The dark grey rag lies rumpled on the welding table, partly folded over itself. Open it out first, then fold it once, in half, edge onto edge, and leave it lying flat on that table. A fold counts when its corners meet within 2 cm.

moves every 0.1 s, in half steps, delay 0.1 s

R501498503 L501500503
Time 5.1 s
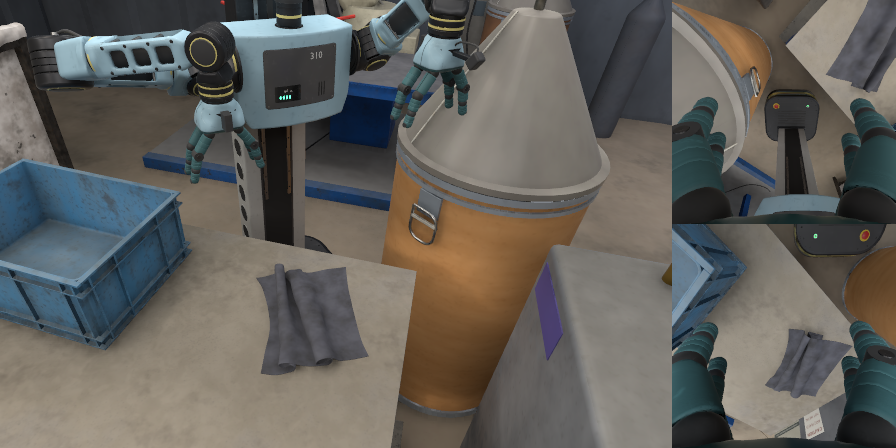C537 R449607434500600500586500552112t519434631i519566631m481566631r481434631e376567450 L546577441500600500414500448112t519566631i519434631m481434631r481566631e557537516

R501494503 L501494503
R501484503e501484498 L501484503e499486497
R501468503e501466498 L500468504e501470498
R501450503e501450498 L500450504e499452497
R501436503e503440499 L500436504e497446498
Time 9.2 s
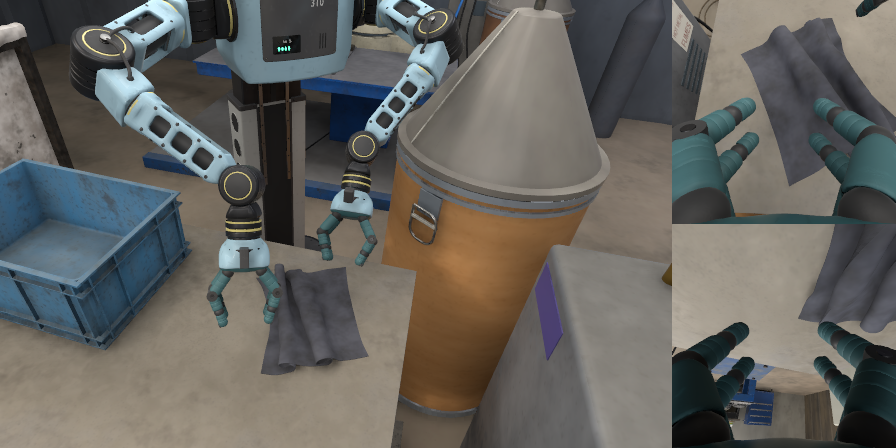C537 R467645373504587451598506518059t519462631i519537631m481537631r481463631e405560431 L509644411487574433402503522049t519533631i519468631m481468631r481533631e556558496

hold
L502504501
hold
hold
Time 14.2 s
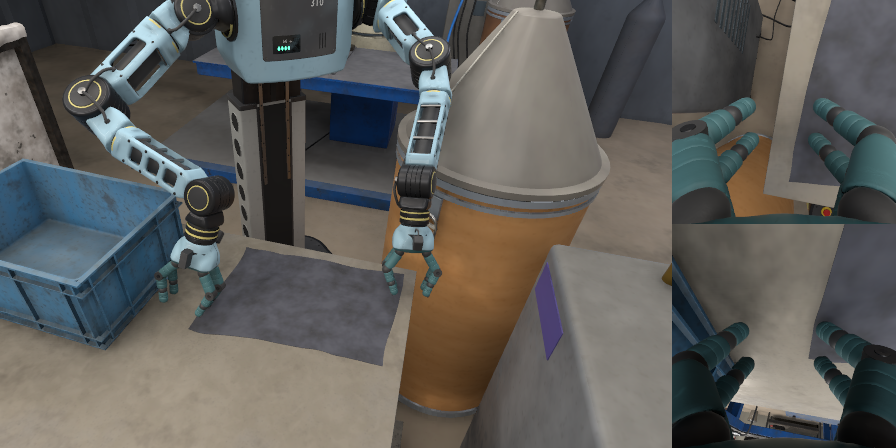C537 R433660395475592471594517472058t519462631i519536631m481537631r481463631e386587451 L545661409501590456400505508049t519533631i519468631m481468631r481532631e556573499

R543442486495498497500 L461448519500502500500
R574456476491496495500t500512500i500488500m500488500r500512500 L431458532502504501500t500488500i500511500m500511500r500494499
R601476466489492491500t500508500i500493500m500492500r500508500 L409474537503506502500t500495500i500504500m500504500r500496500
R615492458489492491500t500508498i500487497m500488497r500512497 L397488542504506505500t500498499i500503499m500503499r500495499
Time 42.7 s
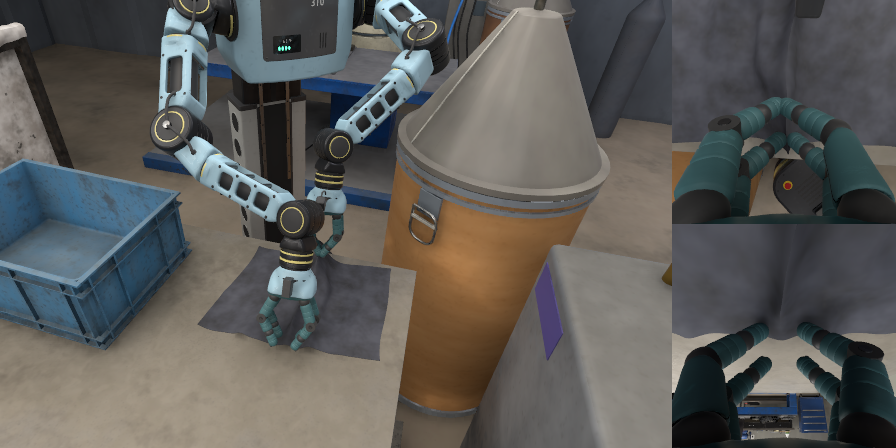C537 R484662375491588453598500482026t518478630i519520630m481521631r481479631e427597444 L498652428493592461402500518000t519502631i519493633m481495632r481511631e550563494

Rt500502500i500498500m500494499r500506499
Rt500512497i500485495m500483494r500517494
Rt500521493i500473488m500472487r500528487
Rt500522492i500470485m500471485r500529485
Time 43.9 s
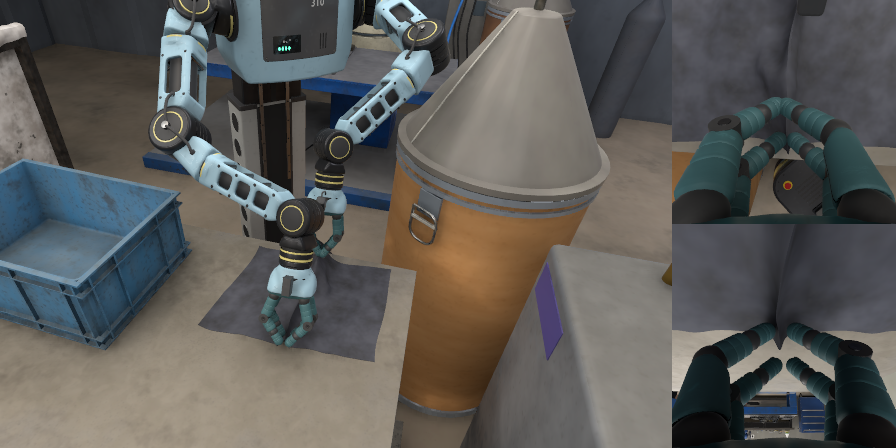C537 R484660375491588453598500482011t518484630i519512629m481511629r481489629e426597444 L498652427493592461402500518000t519502631i519493633m481495632r481511631e550563494

R501468503t500498500i500505501
hold
hold
Rm500501500
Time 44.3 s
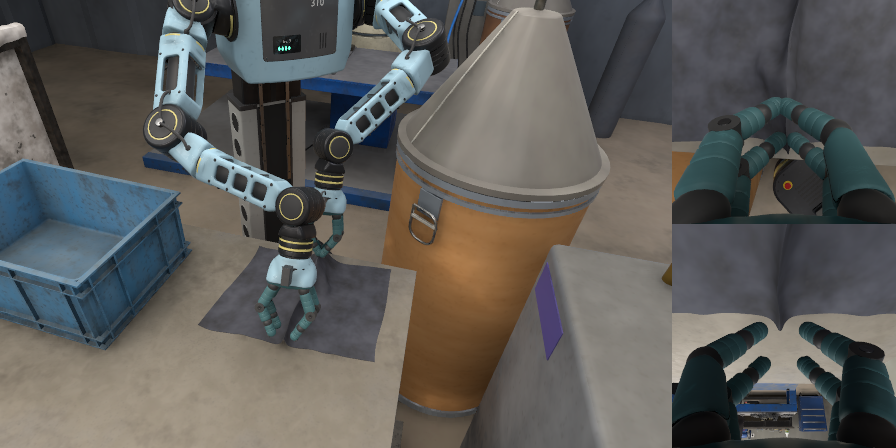C537 R484655375491588453598500482026t518478631i519521631m481521631r481479631e425596443 L498652427493592461402500518000t519502631i519493633m481495632r481511631e550563494

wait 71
R504500500t500502500i500498500m500498500r500502500
R505506499t500503499i500495499m500496499r500505499
R505520499t500501500i500499500m500499500r500501500
R503534499t500501500m500499500
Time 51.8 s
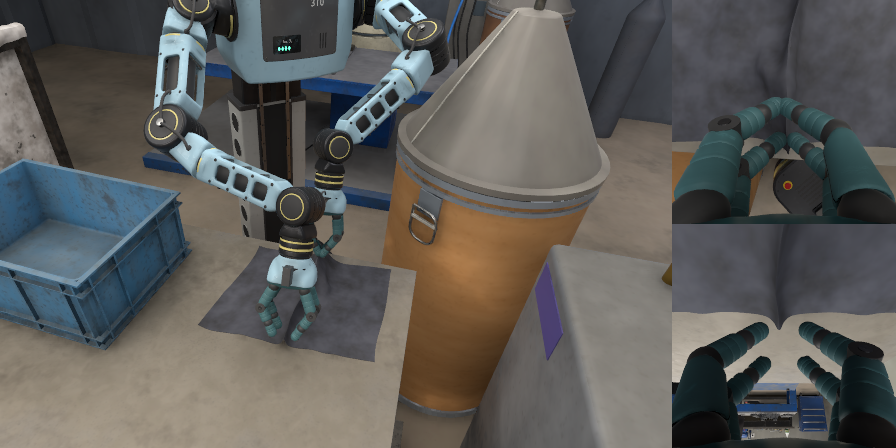C537 R484655375491588453598500482025t518479631i519521631m481521631r481479631e426596443 L498652427493592461402500518000t519502631i519493633m481495632r481511631e550563494

R502538501i500501500r500499500
R501534503
R500520504
R500510504
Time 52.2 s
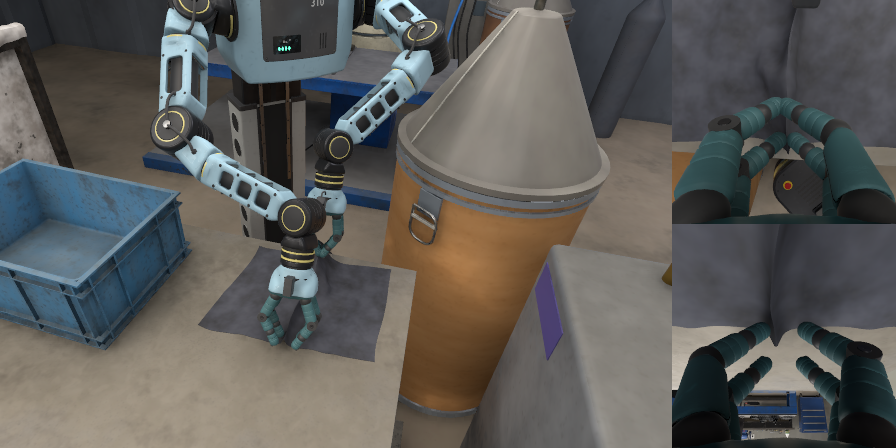C537 R484661374491588453598500482023t518481631i519520631m481519631r481480631e428597444 L498652427493592461402500518000t519502631i519493633m481495632r481511631e550563494

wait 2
Rt501499500
Ri500500501
hold
Rt501499501
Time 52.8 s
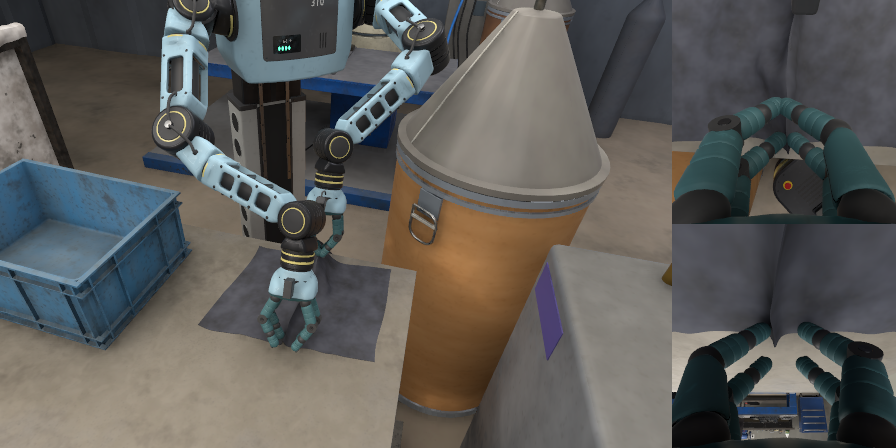C537 R484661374492588453598500482022t519481631i519519631m481519631r481480631e428597444 L498652428493592461402500518000t519502631i519493633m481495632r481511631e550563494

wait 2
Rt500501500i500498500m500498500r500502500
R501504503t500505500i500495500m500496500r500505500
Rm500496500
Rt500505500i500495500m500496500r500505500
Rt500505500i500495500m500496500r500505500
Rt500505500i500494500m500496500r500505500
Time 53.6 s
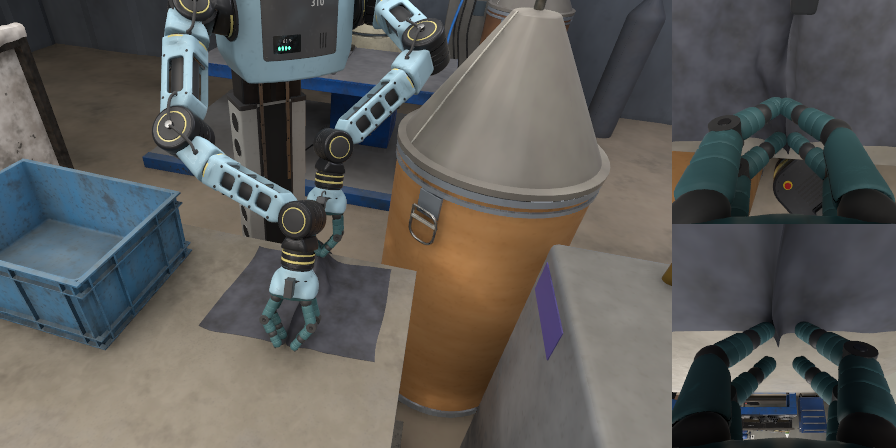C537 R485661374492588453598500482016t519484631i519517631m481516631r481484631e428597444 L498652428493592461402500518000t519502631i519493633m481495632r481511631e550563494

Rt500505500m500496500r500505500
Rt500505500i500494500m500496500r500505500
Rt500505500i500494499m500496500r500505500
Rt500505500i500494499m500496500r500505500
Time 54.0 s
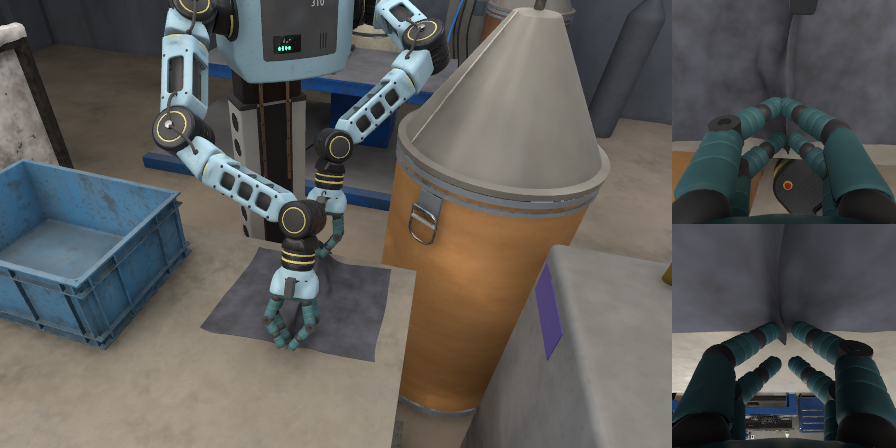C537 R485661374492588453598499482008t518490631i519514632m481512631r481490631e428597444 L498652428493592461402500518000t519502631i519493633m481495632r481511631e550563494

Rt500505500i500494499m500496500r500505500
Rt500506500i500494500m500496500r500505500
Rt500506500m500495500r500505500
Rt500504498i500495498m500497498r500504498
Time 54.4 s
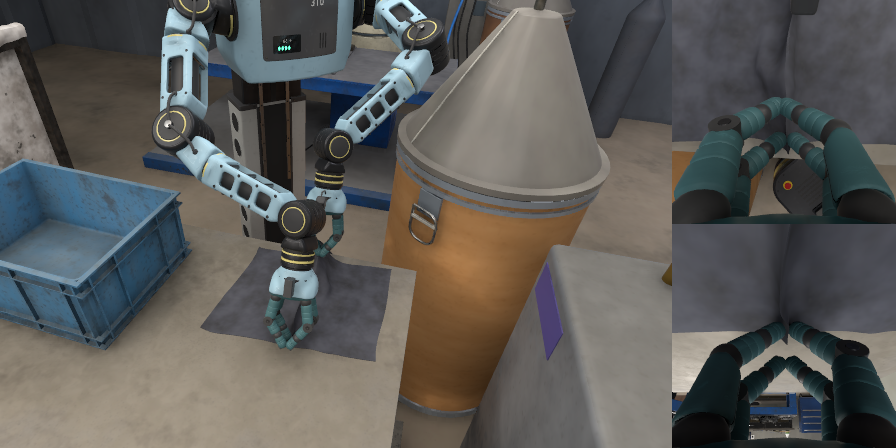C537 R484661374492588453598500482001t518494632i519512632m481508631r481494632e428597444 L498652428493592461402500518000t519502631i519493633m481495632r481511631e550563494

Rt500516491i500476488m500478488r500522487
Rt500527482i500461474m500464474r500536473
Rt501532477i500455464m500458465r500542463
hold
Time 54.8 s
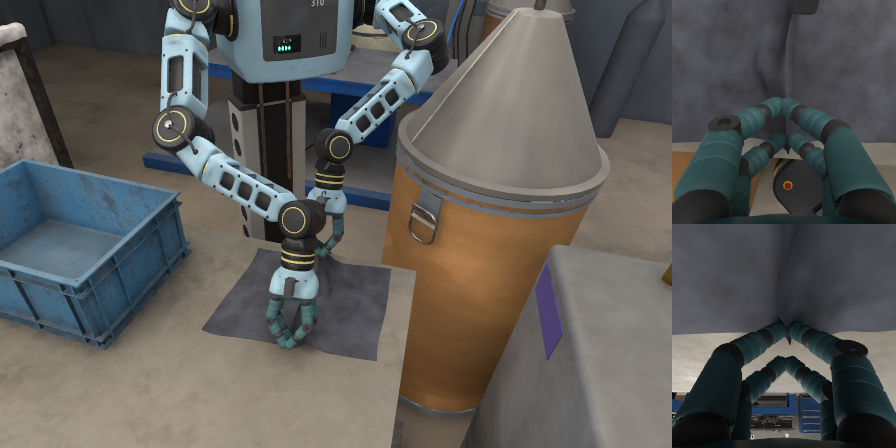C537 R485661374492588453598500482000t518495632i519511632m481506631r481497631e428597444 L498652428493592461402500518000t519502631i519493633m481495632r481511631e550563494

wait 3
R499490502
R499472502
R499452502i500456465m500460466r500540464
R499440502t500527483i500462474m500465475r500534474
R498450503t500523486i500468480m500471481r500529480
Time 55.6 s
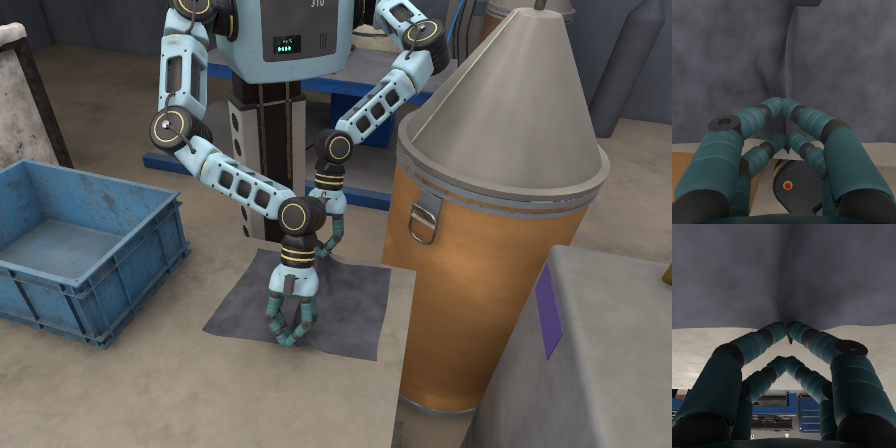C537 R485658374491588453598500482000t518495632i519511632m481506631r481497631e427596443 L498652427493592461402500518000t519502631i519493633m481495632r481511631e550563494

R501470503t500525484i500464476m500467477r500533476
Rt500523487i500467480m500470481r500530480
Rt500518491i500475487m500477488r500523487
hold
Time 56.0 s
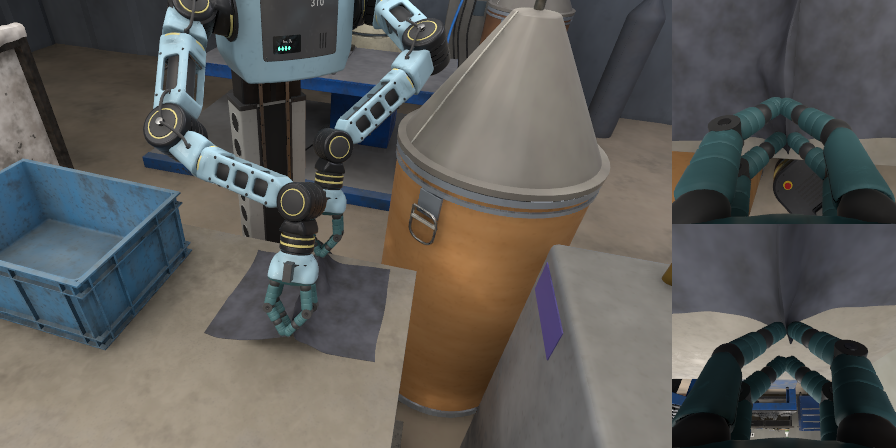C537 R484652374492588453598500482000t518495632i519511632m481506631r481497631e425595442 L498652427493592461402500518000t519502631i519493633m481495632r481511631e550563494

hold
Ri500474487m500477487r500523486
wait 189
R513478498499500497500 L512478500498500499500
R528456495 L523456497499500497500
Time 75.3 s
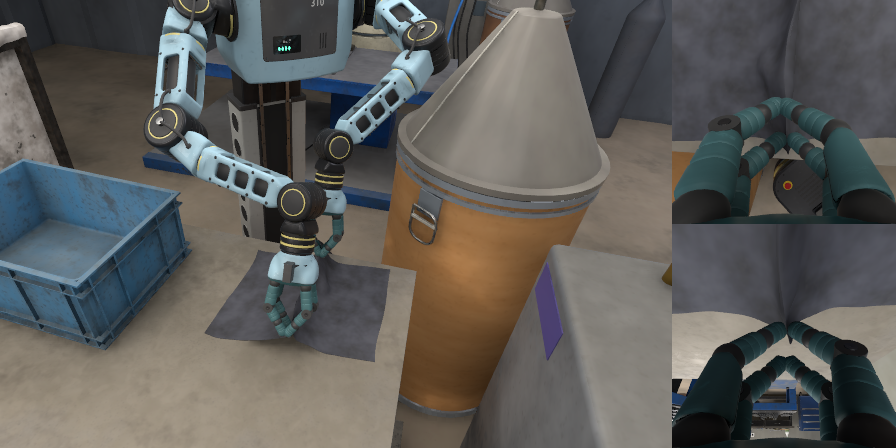C537 R484652374491588453598500482000t518495632i519511632m481507632r481496632e425595442 L498652427493592461402500518000t519502631i519493633m481495632r481511631e550563494

R547426490499500495500 L538426494498500496500
R560408488498500492500 L549406491497502494500
R571396486496500491500 L562394489497502494500
R579394483497500489500 L570392487498500492500
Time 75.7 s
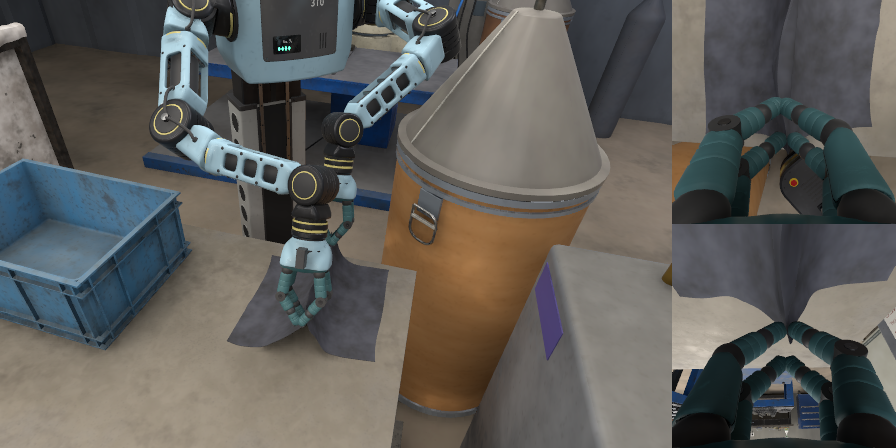C537 R492641372494588452598496482000t518495632i519511632m481507632r481496632e429592440 L504641426495591460402503518000t519502631i519493633m481495632r481511631e555557495

R587398481497500489500 L581400484498500492500
R595406479497500489500 L590408480496500491500
R600416479495500488500 L597420480496500491500
R600426479495500488500t500519489i500472485m500475485r500525484e596420498 L595428479
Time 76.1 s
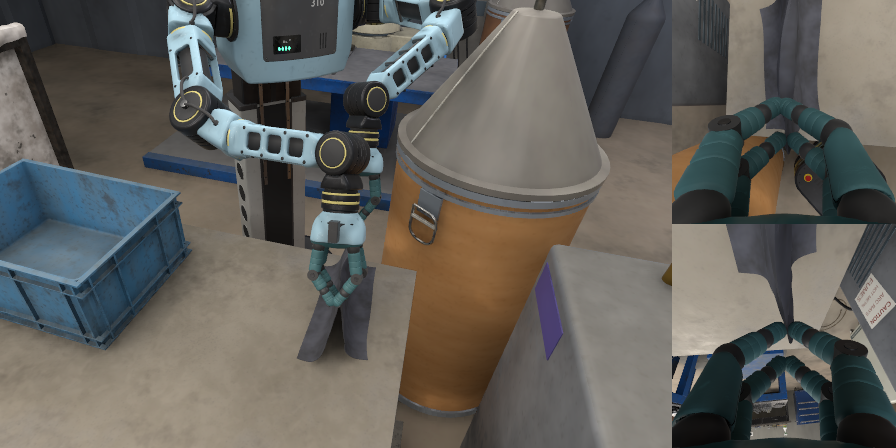C537 R506625368500587451598490482000t518495632i519511632m481507632r481496632e441585438 L517624423499591458402508518000t519502631i519493633m481495632r481511631e563547500

R586438483496500491500t500522487i500468481m500471481r500529480e586420504 L584442482497500494500
R566452485497500494500t500525485i500464477m500467477r500533476e574428508 L565456487e522480518
R539468493t500527482i500461473m500464473r500536472e549454512 L539472493
R518482497498500496500t500530479i500458468m500461468r500539467e526476508
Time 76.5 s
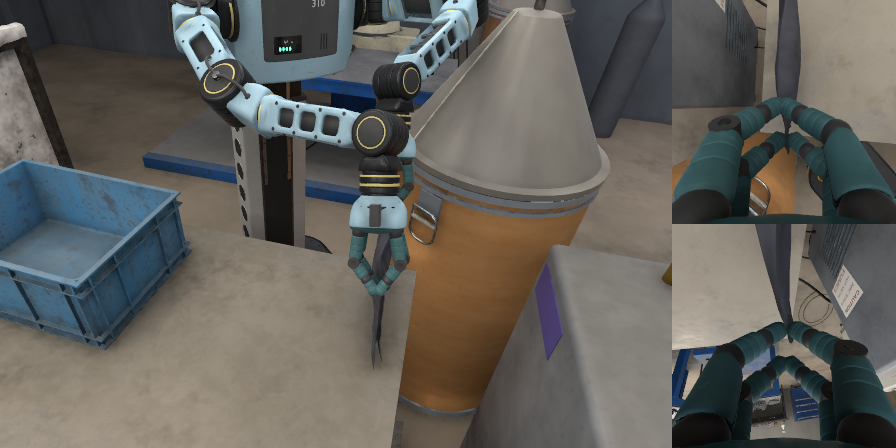C537 R520616366503587450597486482000t518495632i519511632m481506631r481497632e455572438 L530616420502590457402511518000t519502631i519493633m481495632r481511631e569542505

Rt501529480i500459470m500462470r500538469
Rt500524486i500465479m500469479r500531478
R496500502t500518490i500473486m500477486r500523485
Rt500518491i500474487m500477487r500523486
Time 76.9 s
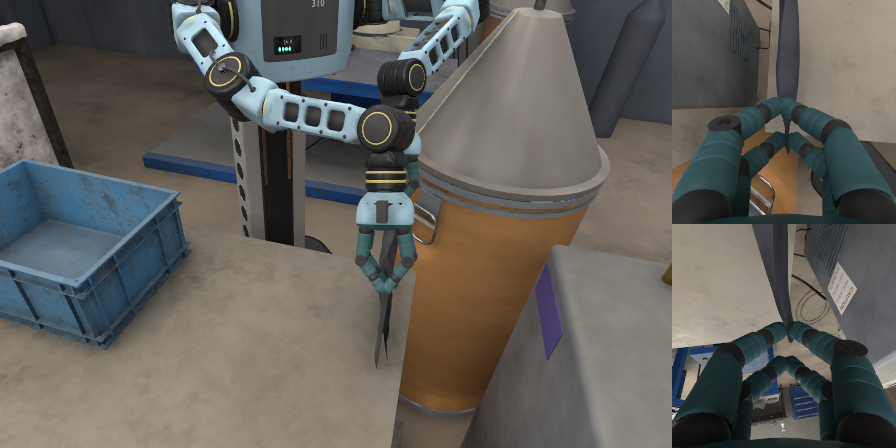C537 R522614365505586449597484482000t518495632i519511632m481506631r481497632e458570439 L532614420502590457402511518000t519502631i519493633m481495632r481511631e569541506

hold
Rm500477487
R495500504 L496500502
R494500506
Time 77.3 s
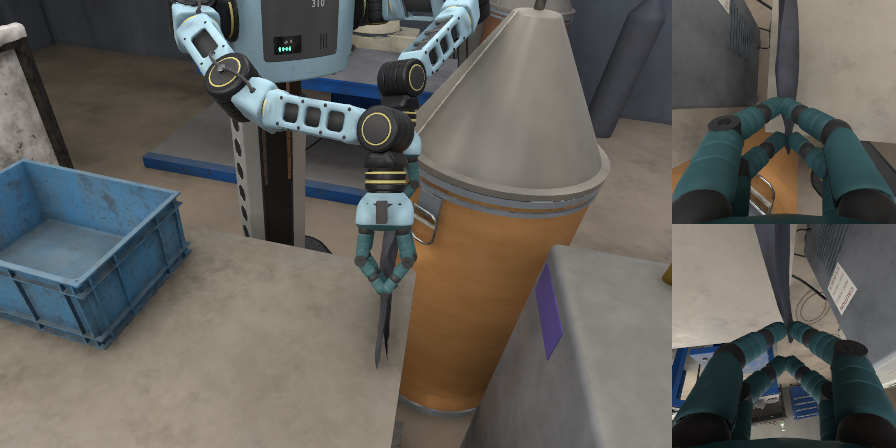C537 R522614365505586449597484482000t518496632i519512632m481506632r481496632e458570439 L532614420502590457402511518000t519502631i519493633m481495632r481511631e569541506

hold
hold
hold
hold
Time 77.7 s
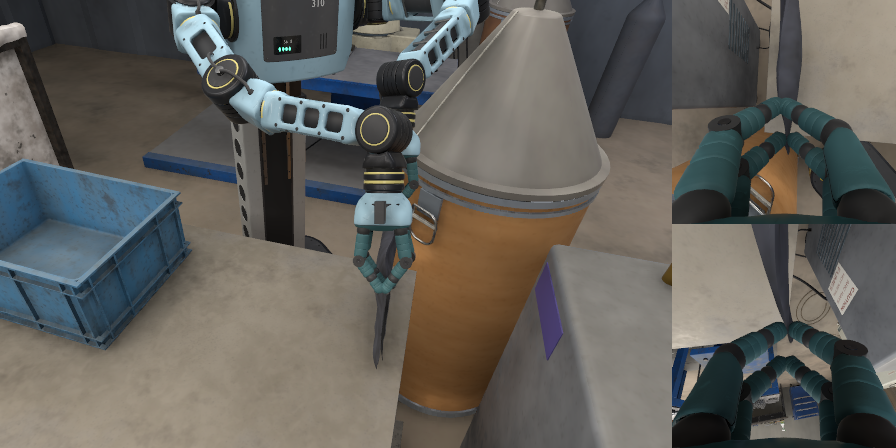C537 R522614365505586449597484482000t518496632i519512632m481506632r481496632e457570438 L532614419502590457402511518000t519502631i519493633m481495632r481511631e569541506

hold
hold
hold
hold
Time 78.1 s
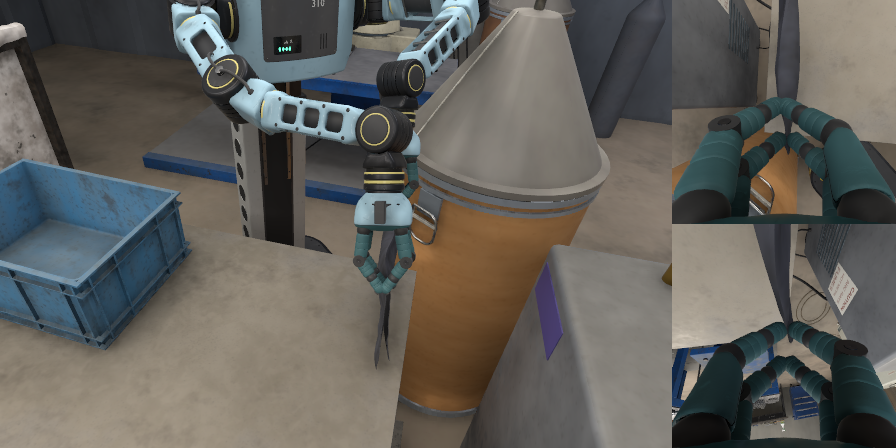C537 R522614365505586449597484482000t518496632i519512632m481506632r481496632e457570438 L532614420502590457402511518000t519502631i519493633m481495632r481511631e569541506

hold
hold
hold
hold
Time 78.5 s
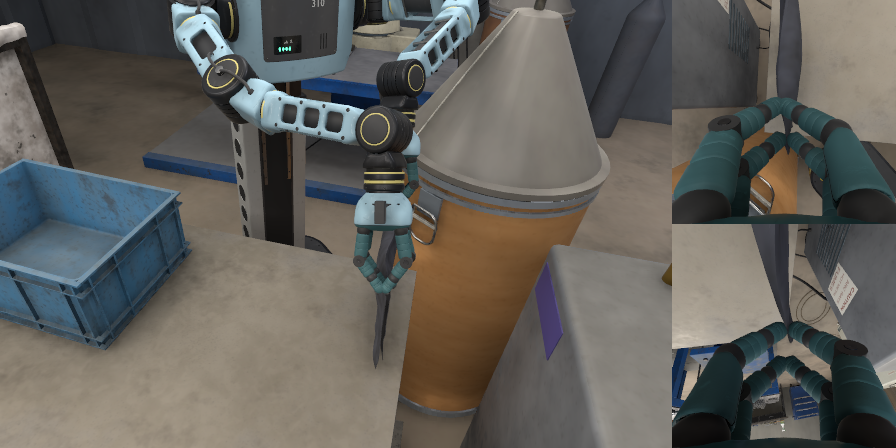C537 R522614365505586449597484482000t518496632i519512632m481506632r481496632e457570438 L532614420502590457402511518000t519502631i519493633m481495632r481511631e569541506

hold
hold
hold
hold
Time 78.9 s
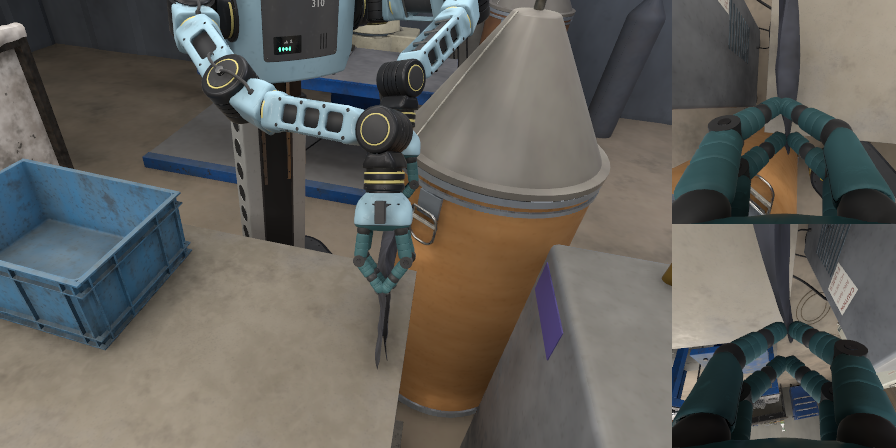C537 R522614365505586449597484482000t518496632i519512632m481506632r481496632e457570438 L532614420502590457402511518000t519502631i519493633m481495632r481511631e569541506

hold
hold
hold
hold
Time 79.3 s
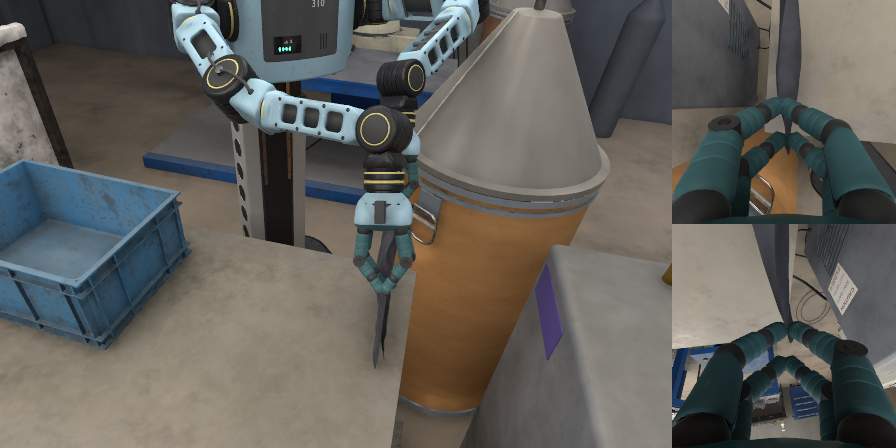C537 R522614365505586449597484482000t518496632i519512632m481506632r481496632e457570438 L532614420502590457402511518000t519502631i519493633m481495632r481511631e569541506

hold
hold
hold
hold
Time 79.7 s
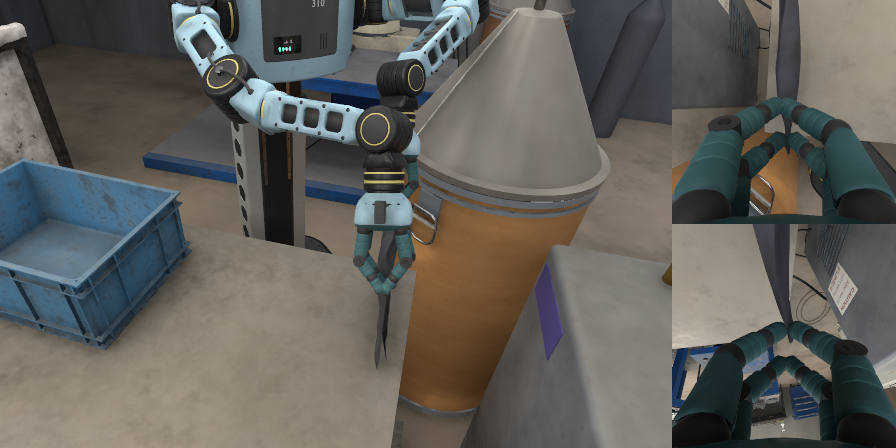C537 R522614365505586449597484482000t518496632i519512632m481506632r481496632e457570438 L532614420502590457402511518000t519502631i519493633m481495632r481511631e569541506

hold
hold
hold
hold
hold
